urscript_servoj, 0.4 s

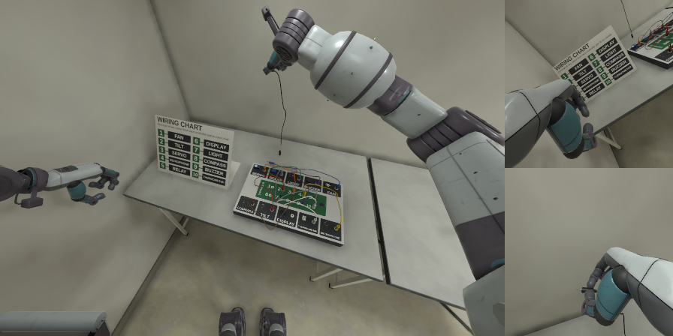R joints 86 34 -64 100 32 -83 116, 857 -75 466, 47 46 -75, 69 -72 0, 0, tips 24 42 134, 27 68 136, 9 56 78. L joints 110 107 -114 125 78 -41 1, 435 507 230, 0 0 -100, -94 33 0, 6, tips 24 -39 133, 27 -77 135, 9 -54 93. Torso joints 548. Base. Head 0 51. Camera 132 0 742, 63 0 -78, 0 -100 0
servoj([1.4958, 0.5955, -1.1101, 1.7413, 0.5631, -1.4552, 2.0177]) # right
rq_move(255) # right
set_thumb([0.024, 0.042, 0.134]) # right
set_index([0.027, 0.068, 0.136]) # right
set_middle([0.009, 0.056, 0.078]) # right
servoj([1.9132, 1.8669, -1.9916, 2.1842, 1.3637, -0.7156, 0.0097]) # left
rq_move(242) # left
set_thumb([0.024, -0.039, 0.133]) # left
set_index([0.027, -0.077, 0.135]) # left
set_middle([0.009, -0.054, 0.093]) # left
set_torso([0.548])
set_base([0.000, 0.000, 0.0000])
set_head([0.0002, 0.8880])

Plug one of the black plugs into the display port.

servoj([1.5320, 0.5884, -1.0963, 1.7337, 0.5938, -1.4821, 1.9978]) # right
rq_move(254) # right
set_thumb([0.024, 0.048, 0.131]) # right
set_index([0.028, 0.062, 0.133]) # right
set_middle([0.009, 0.057, 0.078]) # right
servoj([1.9138, 1.8676, -1.9904, 2.1849, 1.3641, -0.7162, 0.0094]) # left
rq_move(241) # left
set_thumb([0.024, -0.038, 0.133]) # left
set_index([0.026, -0.078, 0.136]) # left
set_base([0.000, 0.000, -0.0001])
set_head([-0.0014, 0.8850])
